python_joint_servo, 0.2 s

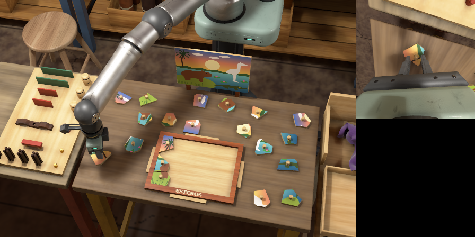R joints 26 76 3 34 -3 70 46, 702 -308 36, 0 0 -100, -94 -34 0, 28. Torso joints 588. Base. Camera 1502 222 1480, -55 -17 -81, -22 97 -5
arm.servo_j([0.451, 1.320, 0.056, 0.598, -0.058, 1.220, 0.802])
arm.gripper.move(0.028)
torso.move(0.588)
base.move(0.000, 0.000, 0.000)

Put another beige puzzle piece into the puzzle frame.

arm.servo_j([0.450, 1.343, 0.055, 0.575, -0.057, 1.220, 0.802])
